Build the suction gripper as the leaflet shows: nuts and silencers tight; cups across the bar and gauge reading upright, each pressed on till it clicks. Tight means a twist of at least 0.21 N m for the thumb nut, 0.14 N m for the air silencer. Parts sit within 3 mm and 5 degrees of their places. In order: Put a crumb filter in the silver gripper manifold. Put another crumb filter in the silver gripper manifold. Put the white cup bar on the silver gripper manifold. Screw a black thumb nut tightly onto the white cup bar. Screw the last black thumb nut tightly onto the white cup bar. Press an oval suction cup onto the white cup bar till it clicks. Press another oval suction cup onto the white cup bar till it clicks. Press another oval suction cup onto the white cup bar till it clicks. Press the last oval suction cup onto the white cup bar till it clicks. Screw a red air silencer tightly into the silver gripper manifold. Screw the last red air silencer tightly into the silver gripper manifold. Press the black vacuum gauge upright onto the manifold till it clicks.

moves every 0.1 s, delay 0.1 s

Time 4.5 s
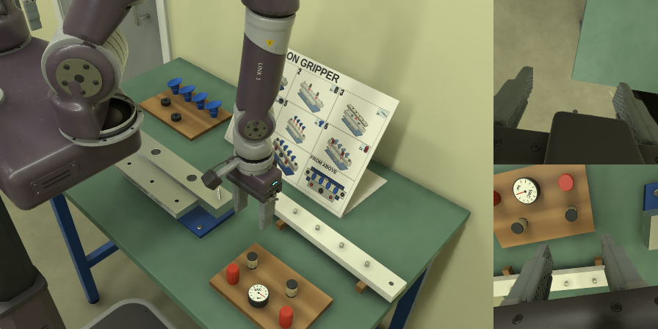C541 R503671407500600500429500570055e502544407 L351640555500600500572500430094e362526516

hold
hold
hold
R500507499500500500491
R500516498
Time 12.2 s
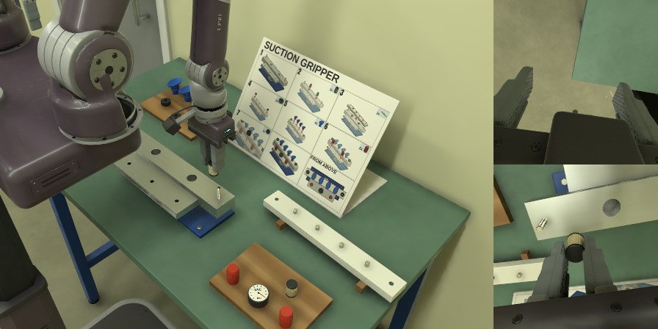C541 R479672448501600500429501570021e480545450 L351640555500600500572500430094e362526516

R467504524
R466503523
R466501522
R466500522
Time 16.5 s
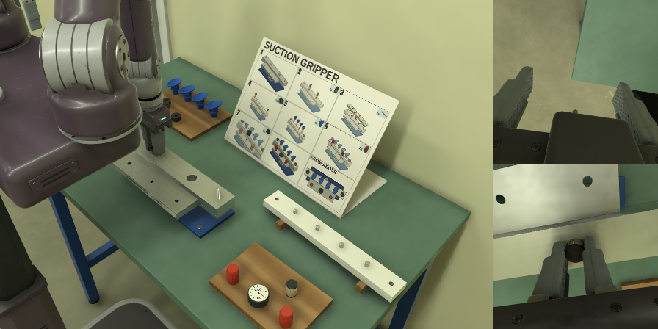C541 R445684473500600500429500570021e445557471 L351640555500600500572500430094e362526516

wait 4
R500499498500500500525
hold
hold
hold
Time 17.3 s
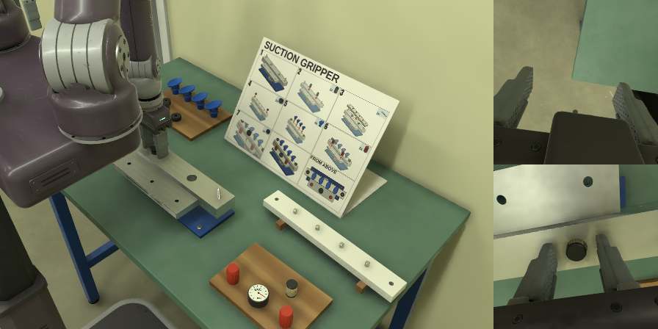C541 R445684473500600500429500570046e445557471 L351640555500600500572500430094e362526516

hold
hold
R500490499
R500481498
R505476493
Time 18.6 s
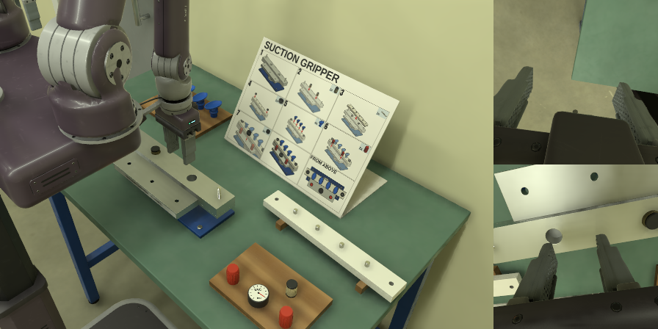C541 R466674452499600501429499570046e470547457 L351640555500600500572500430094e362526516

R530500469
R530499470
R530498470
R531499469
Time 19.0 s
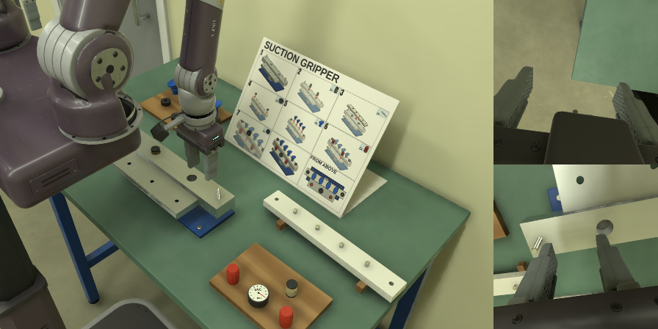C541 R477673441499600501429499570046e482547449 L351640555500600500572500430094e362526516

R532499469
R531500468
R531501468
R529504467
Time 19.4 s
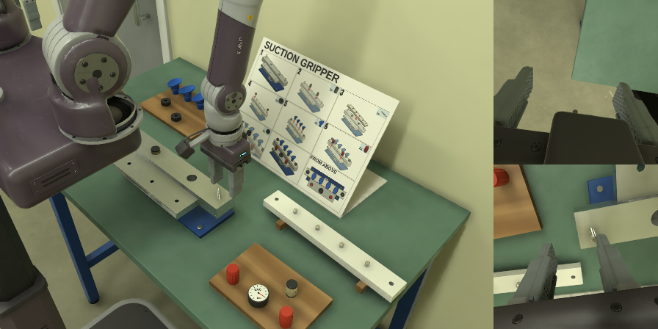C541 R491673428499600501429499570046e495546432 L351640555500600500572500430094e362526516

R528507466
R526509465
R526509465
R526509465
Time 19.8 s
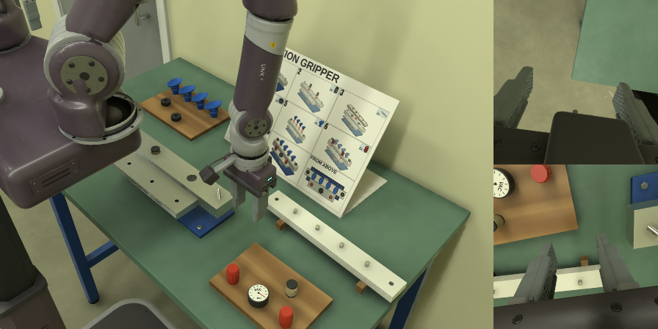C541 R502676413499600501429499570046e504549415 L351640555500600500572500430094e362526516

R525508465
R525508465
R525509466
R524511468
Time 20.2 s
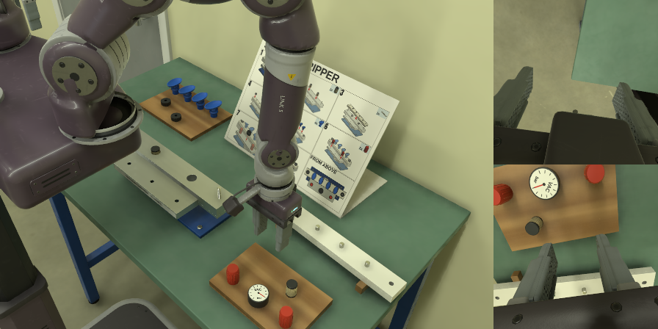C541 R513680398499600501429499570046e508553400 L351640555500600500572500430094e362526516

R522513471
R518516477
R513519485
R507518492
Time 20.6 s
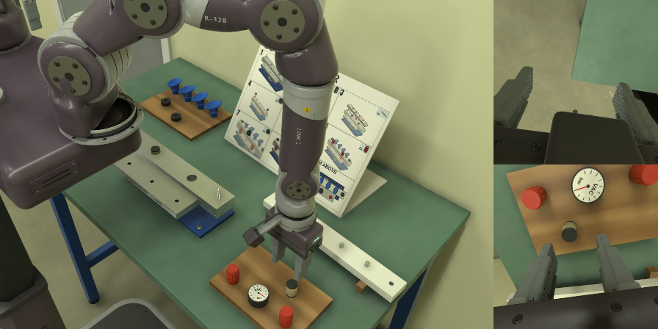C541 R521687388499600500429499570046e512559390 L351640555500600500572500430094e362526516

R503514497
R502508499
hold
hold
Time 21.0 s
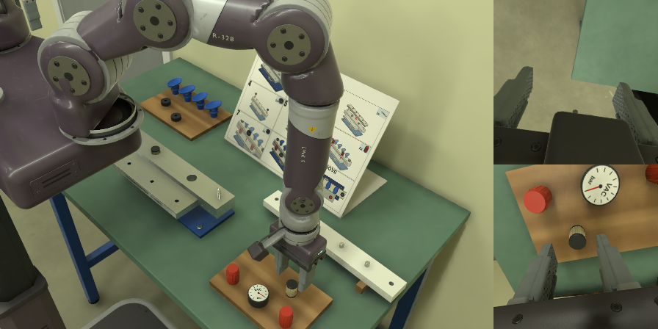C541 R522692386500600500429500570046e514566388 L351640555500600500572500430094e362526516

R499499500
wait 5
R499500500
hold
R499499500
hold
hold
R499506500
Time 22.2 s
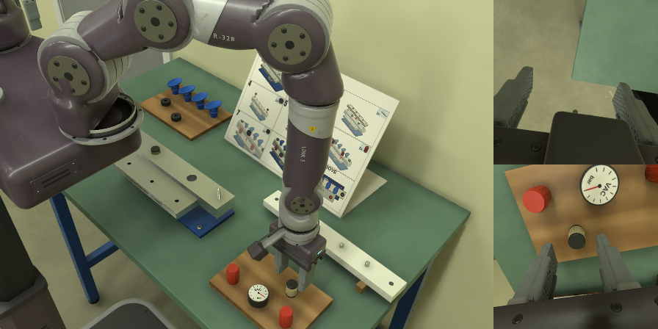C541 R522692387500600500429500570046e515566388 L351640555500600500572500430094e362526516

R499513501e498514502 Le500500499
R499515501
R499513501
R499509500
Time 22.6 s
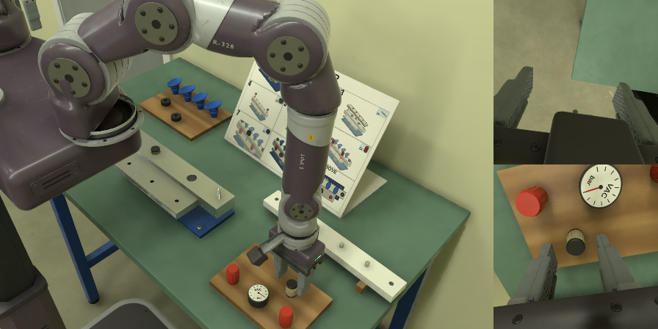C541 R522697387500600500429500570046e515570389 L351640555500600500572500430094e362526516

R500505500
R500502500
hold
hold
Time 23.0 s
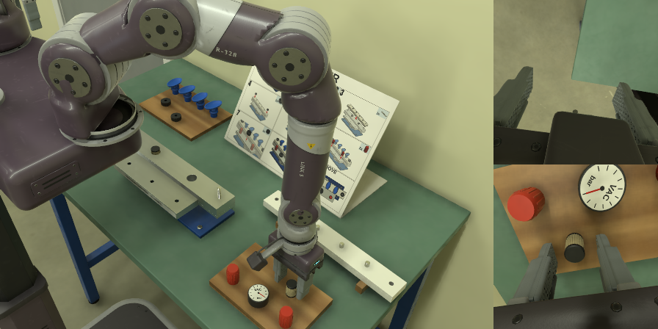C541 R522700387500600500429500570046e515573389 L351640555500600500572500430094e362526516

hold
R499499499500500500495
hold
R500500499500500500495
R500500500
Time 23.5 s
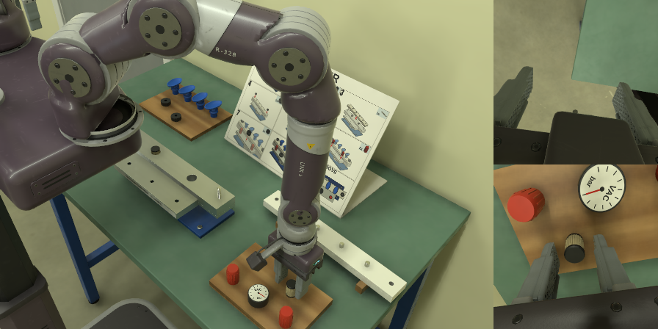C541 R522700387500600500429500570041e515573389 L351640555500600500572500430094e362526516

R499499500500500500495
R499499500
R500499499500500500495
hold
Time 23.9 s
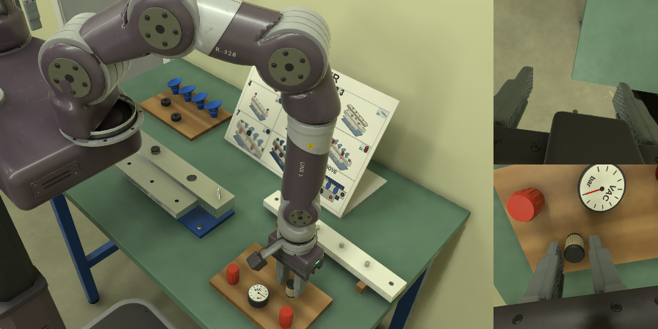C541 R522700387500600500429500570031e515573389 L351640555500600500572500430094e362526516

R499500500500500500495
R499500500
R499500500500500500495
hold
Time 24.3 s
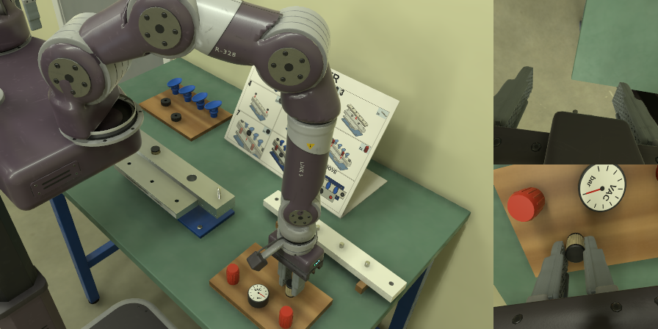C541 R522700387500600500429499570022e515573389 L351640555500600500572500430094e362526516

hold
hold
R499490499
R498479500500500500505
R498469503
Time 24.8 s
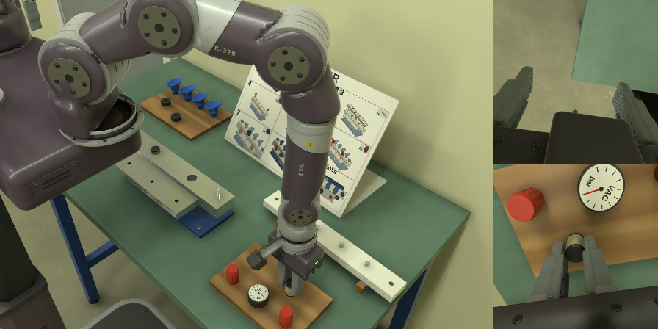C541 R522698387500600500429500570021e514572389 L351640555500600500572500430094e362526516

R496465508e498466507 Le500500499
R491469518
R486476527
R484481533
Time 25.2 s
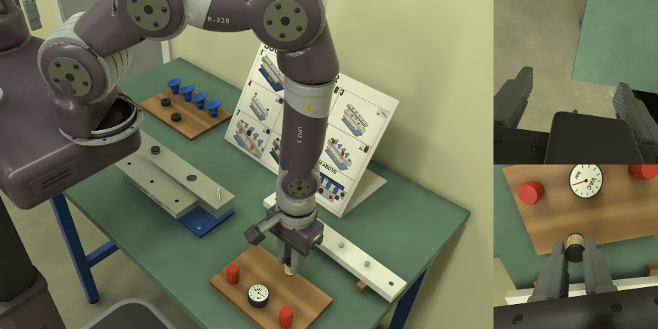C541 R520685391500600500429500570021e513558393 L351640555500600500572500430094e362526516

R481484536
R479486538
R479486539
R479485538
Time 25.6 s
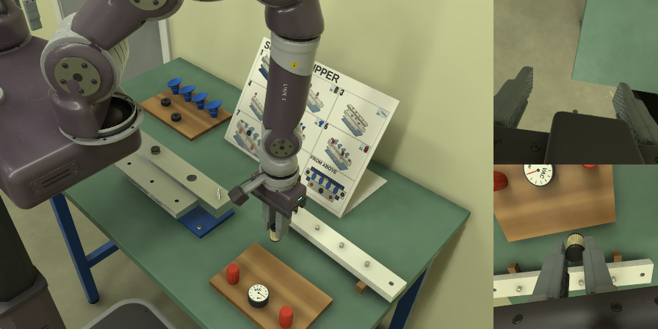C541 R513677407500600500429500570021e509550407 L351640555500600500572500430094e362526516

R478484537
R477487535
R475491533
R472495532
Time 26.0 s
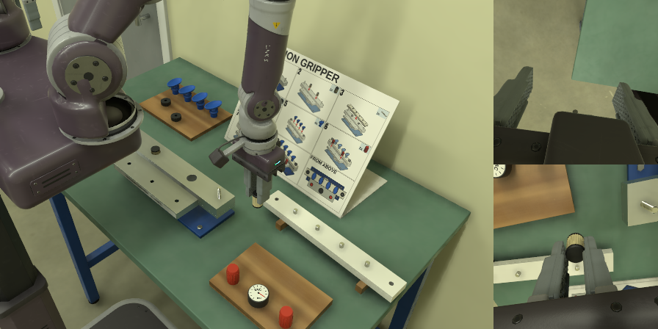C541 R503671425500600500429500570021e500543427 L351640555500600500572500430094e362526516

R468497532
R466499530
R465502528
R463506524
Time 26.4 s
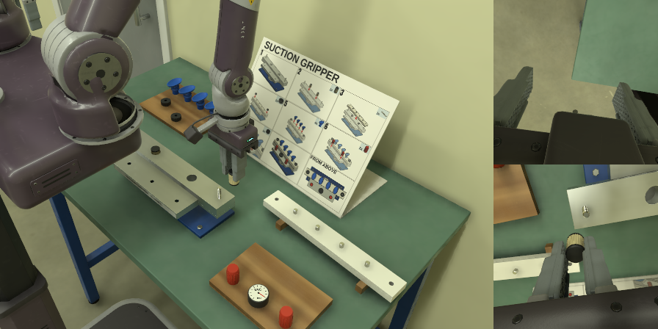C541 R491670437500600499429501570021e493543439 L351640555500600500572500430094e362526516

R462509521
R464510516
R469510513
R476509509
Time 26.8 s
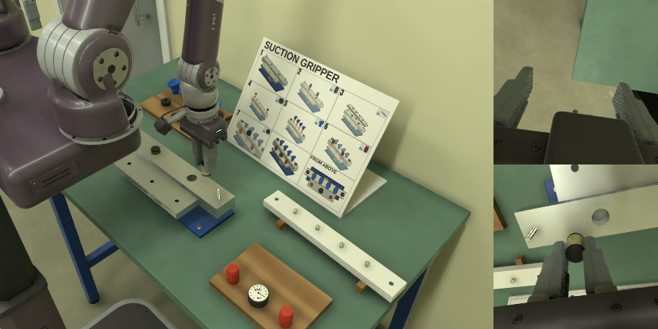C541 R476673447500600499429501570021e480547454 L351640555500600500572500430094e362526516

R483506504
R492503501
hold
R500500499
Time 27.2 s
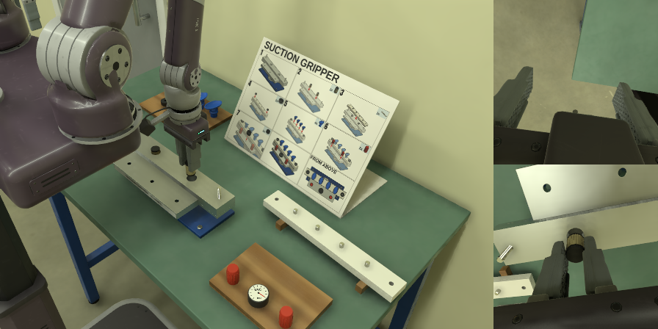C541 R468676450500600500429500570021e474550460 L351640555500600500572500430094e362526516

hold
hold
R499502498
R499504497
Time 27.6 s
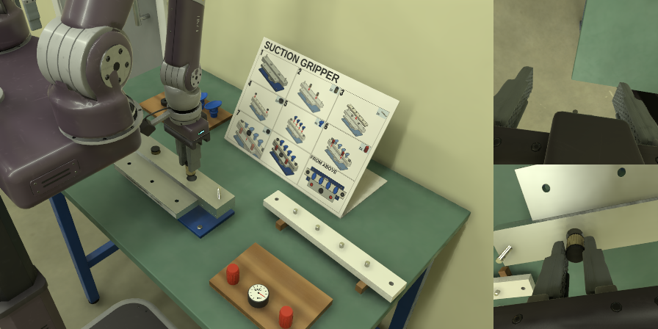C541 R468676450500600500429500570021e474550460 L351640555500600500572500430094e362526516

R500504498
R501504499
R500502498
hold
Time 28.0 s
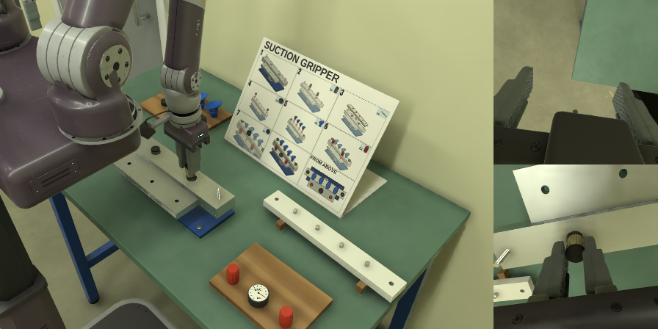C541 R468678450500600500429500570021e474552460 L351640555500600500572500430094e362526516

hold
hold
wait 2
R501500498
hold
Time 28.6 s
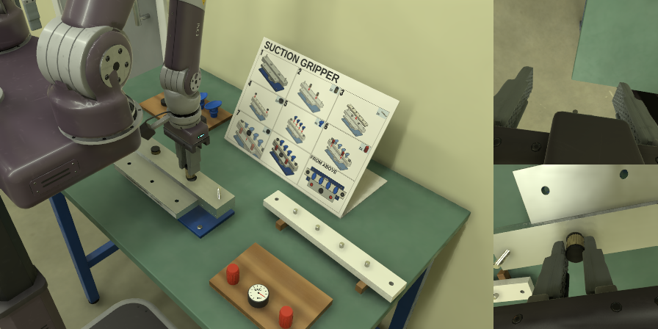C541 R468678450500600500429500570021e474552460 L351640555500600500572500430094e362526516

hold
R500499498
hold
R500500498
R500502498
R500503499
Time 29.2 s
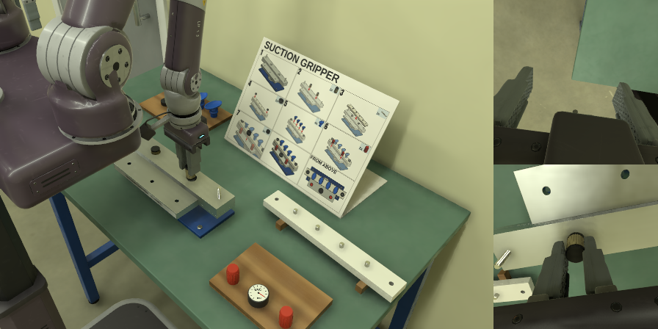C541 R468679449500600500429500570021e475553460 L351640555500600500572500430094e362526516

R501504499
R501505499
R500507498
R500509497
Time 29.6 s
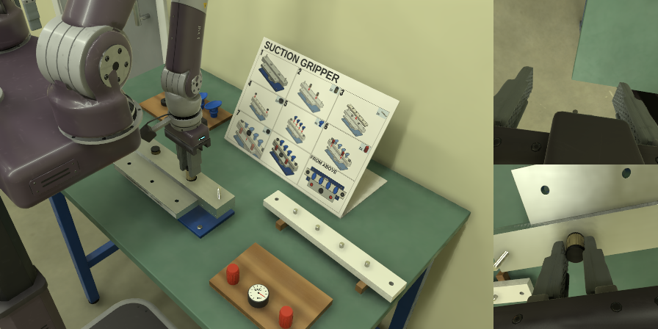C541 R468680450500600500429500570021e475554461 L351640555500600500572500430094e362526516

R499511496
R498512495
R498510495
R497508494
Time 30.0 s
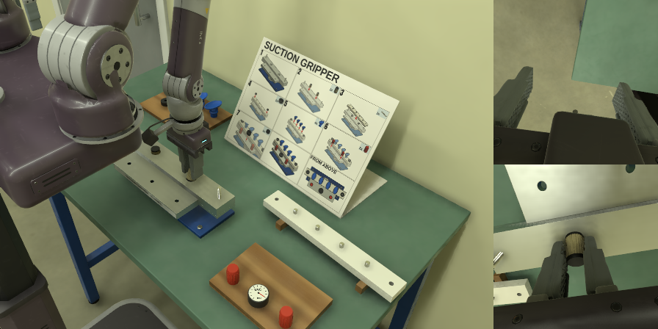C541 R469682451500600501429499570022e475556461 L351640555500600500572500430094e362526516

hold
hold
hold
R496500493
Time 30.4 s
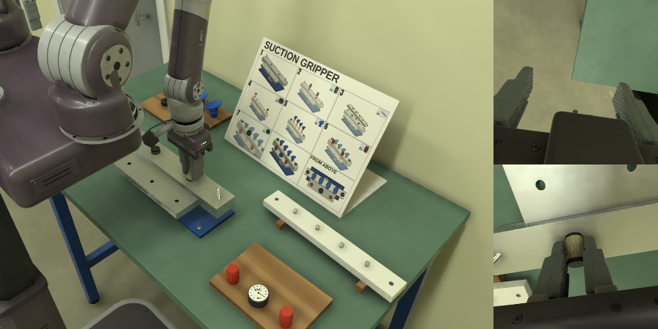C541 R469683451501600501429499570021e476558462 L351640555500600500572500430094e362526516

R496496494
R497491494
R499488497
R500487499
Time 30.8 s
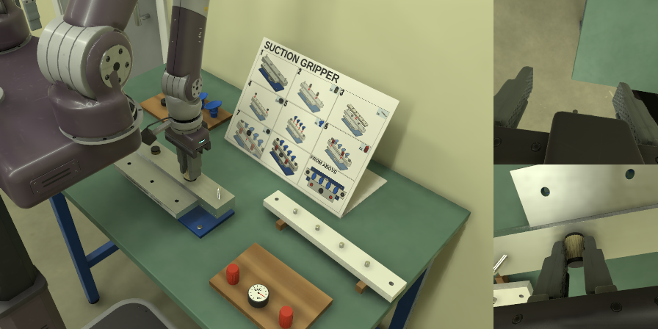C541 R468681449500600500429500570021e475556461 L351640555500600500572500430094e362526516

R501488500
R501493500
hold
hold
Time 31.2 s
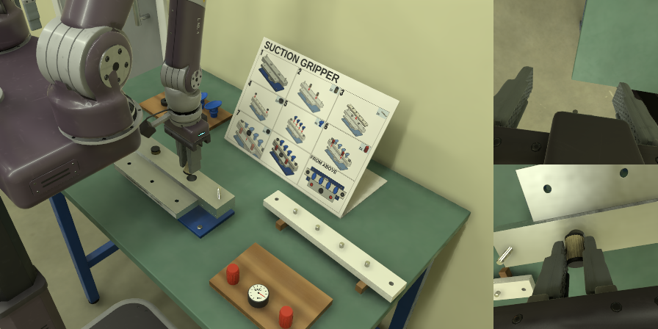C541 R468677450500600500429500570021e474551459 L351640555500600500572500430094e362526516

hold
R499499499500496500500
R498498500500492500500
R497498502500488500500
R495499504500485500500
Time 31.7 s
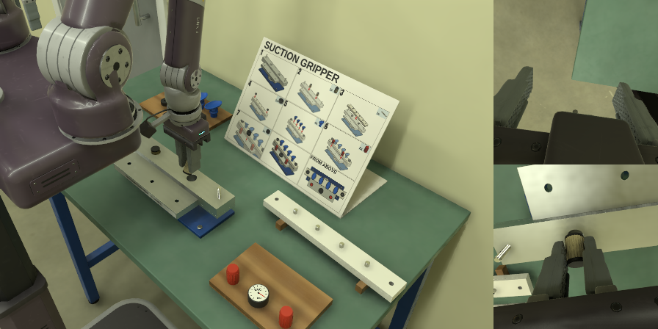C541 R468676450500600500423500564021e473550460 L351640555500600500572500430094e362526516

R495499505500484500500
R495498505501483500500
R495498505501483500500
R495499504501484500500
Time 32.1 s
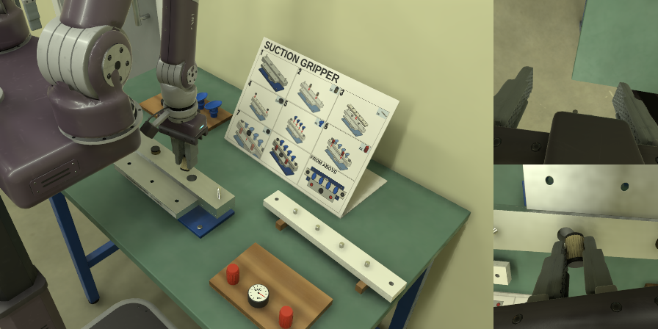C541 R466676453500600500411500546021e470550461 L351640555500600500572500430094e362526516

R495499504501484500500
R495498503502484500500
R495498503505484499500
R495499503507485499500
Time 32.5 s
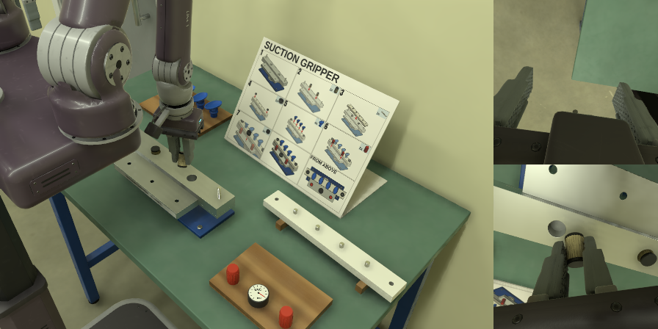C541 R464676455500600502403500523021e467549462 L351640555500600500572500430094e362526516

R495499503508485500500
R496499502508485500500
R496500502509486500500
R496500502509486501500
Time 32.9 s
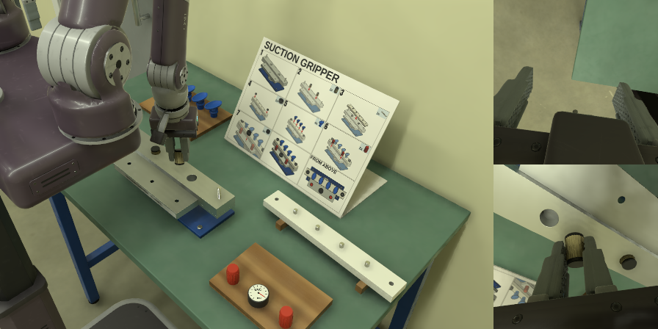C541 R462675457499599514400499497021e468551461 L351640555500600500572500430094e362526516

R496500501508486501500
R496500501508486501500
R496501501509486502500
R496501502509486503500
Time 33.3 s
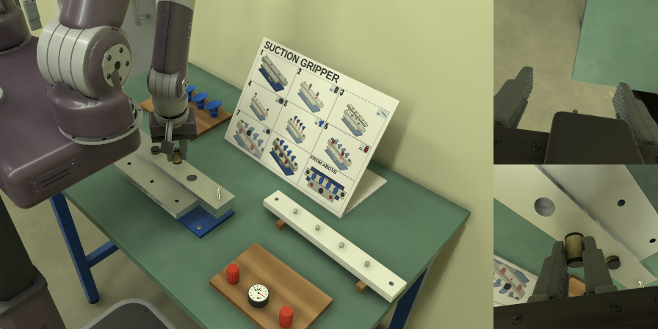C541 R460676458493597525403500476021e473554459 L351640555500600500572500430094e362526516

R497501502508486504500
R497501502508486504500
R497502502508485504500
R496502502507485504500
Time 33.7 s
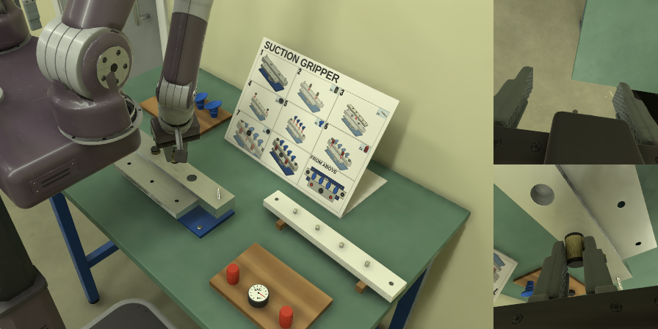C541 R458676460484593534409499458021e479557456 L351640555500600500572500430094e362526516

R497502502507486504500
R497502501507486505500
R498502500506487505500
R499502500505489504500
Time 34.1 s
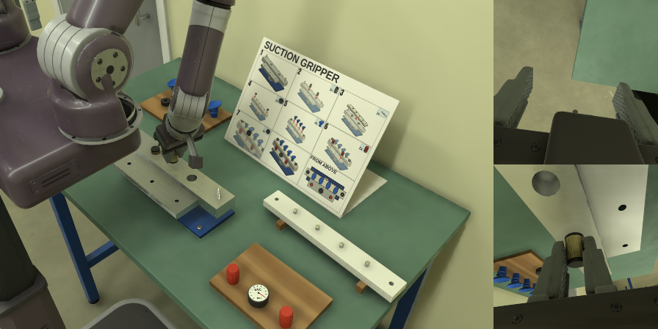C541 R457678461470588538421499439021e487561453 L351640555500600500572500430094e362526516

R499502501504492503500
R499501500503494502500
R499500500
hold
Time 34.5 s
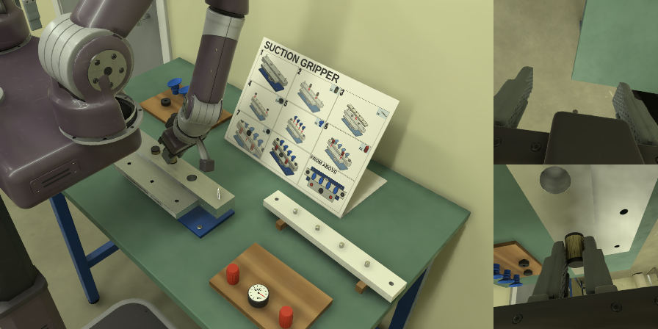C541 R456679462461584538430500429021e492563451 L351640555500600500572500430094e362526516

hold
hold
R500502498
R500504499
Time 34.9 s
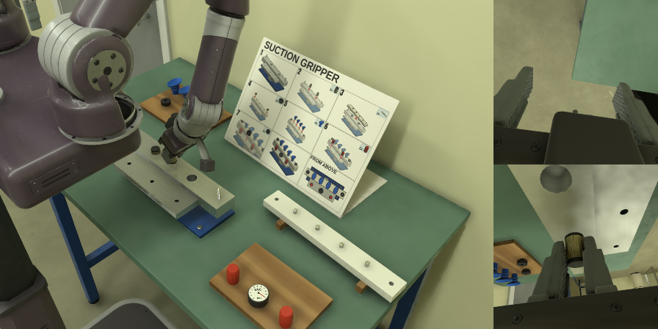C541 R456679462460583538430500428021e491564451 L351640555500600500572500430094e362526516

R500505499
R500504498
R500503498
R500502498
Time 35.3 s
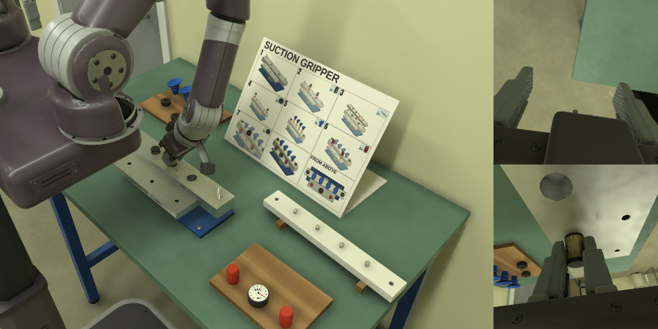C541 R456681462460583538430500429021e492566452 L351640555500600500572500430094e362526516

hold
hold
R500500498500500500521
hold
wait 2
